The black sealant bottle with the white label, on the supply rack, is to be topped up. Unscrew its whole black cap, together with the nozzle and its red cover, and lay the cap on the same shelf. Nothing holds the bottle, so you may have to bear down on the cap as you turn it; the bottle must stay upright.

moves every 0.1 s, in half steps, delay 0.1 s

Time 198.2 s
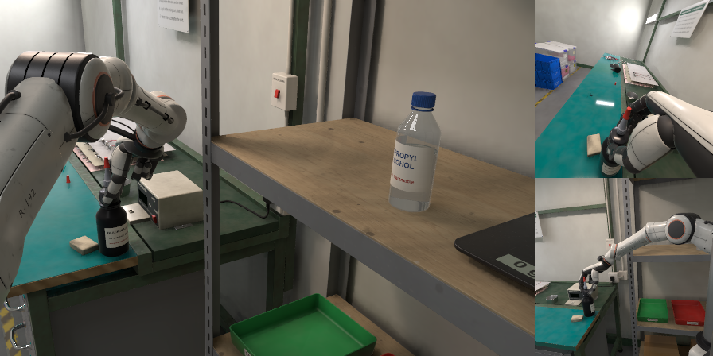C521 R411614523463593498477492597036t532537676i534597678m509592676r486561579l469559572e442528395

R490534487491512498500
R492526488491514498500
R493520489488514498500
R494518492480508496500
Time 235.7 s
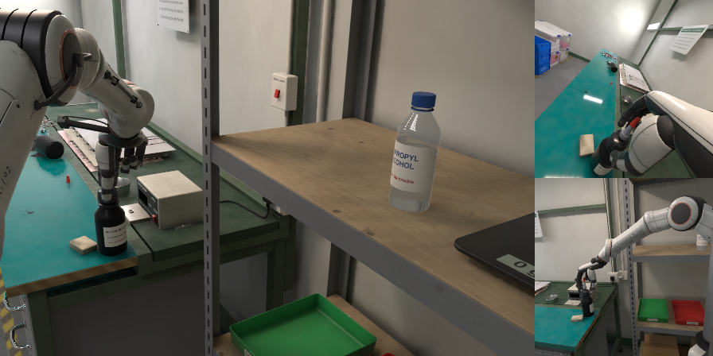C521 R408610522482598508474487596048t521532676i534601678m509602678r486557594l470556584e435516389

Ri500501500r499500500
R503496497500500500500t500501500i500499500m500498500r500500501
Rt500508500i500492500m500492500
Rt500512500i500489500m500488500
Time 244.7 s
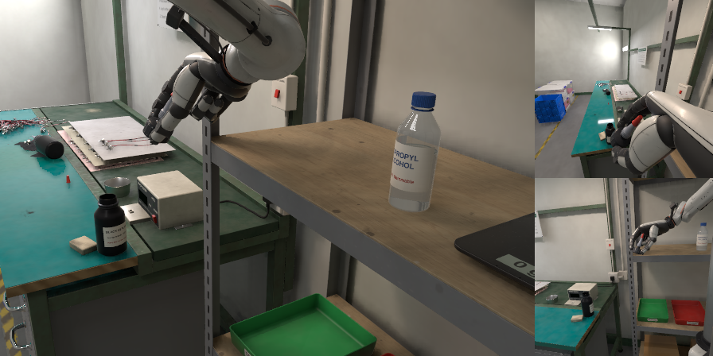C521 R460552457440580512495482598037t521538676i534596678m509597677r486561579l469559572e450478335

R592472483493516489500
R595476495492518485500
R590482507493522481500
R583490519491524477500
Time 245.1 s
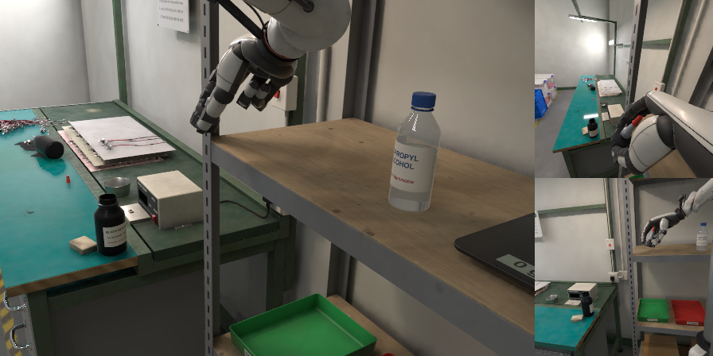C521 R481548456450585515508487599037t521538676i534596678m509597677r486561579l469559572e452478334

R574494527489524475500
R567500535489524473500
R566506542487522471500
R564514551486520473500
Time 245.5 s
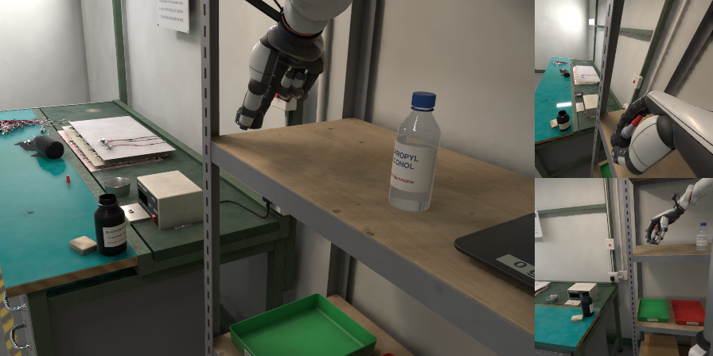C521 R498549464470594514523493597037t521538676i534596678m509597677r486561579l469559572e454480338

R561526555486516476500
R550538546491510480500
R534546534494506485500
R519544518498504490500
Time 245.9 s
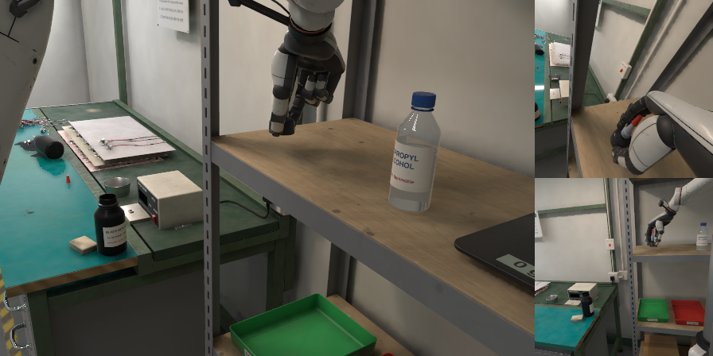C521 R509557474483598507530499595037t521538676i534596678m509597677r486561579l469559572e459485349

R506534508
R499518502
R498504499
hold
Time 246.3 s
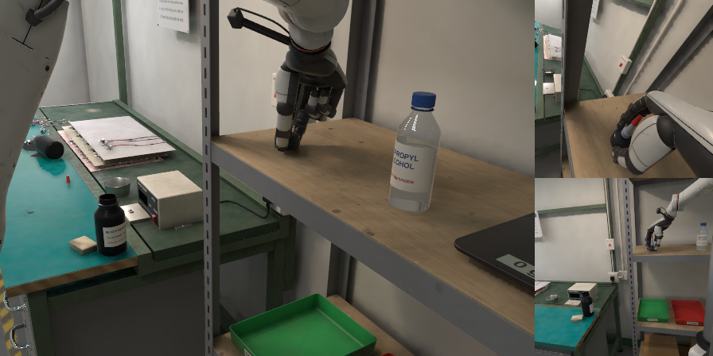C521 R510562475485599507530498595037t521538676i534596678m509597677r486561579l469559572e459486350

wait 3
R498500499
hold
hold
R497498497
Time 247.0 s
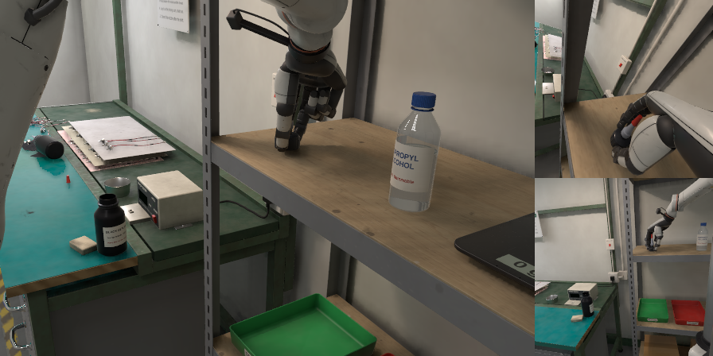C521 R510562475485599507530498595037t521538676i534596678m509597677r486561579l469559572e459486350

hold
hold
R501504498
R501508498
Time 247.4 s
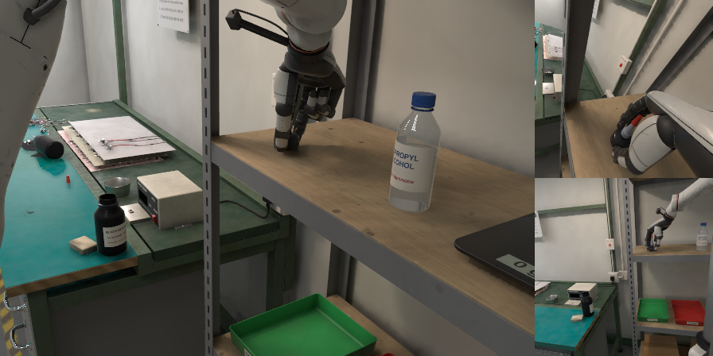C521 R510562475485599507530498595037t521538676i534596678m509597677r486561579l469559572e459486350

R500510497
R500506497
R500504497
hold
hold
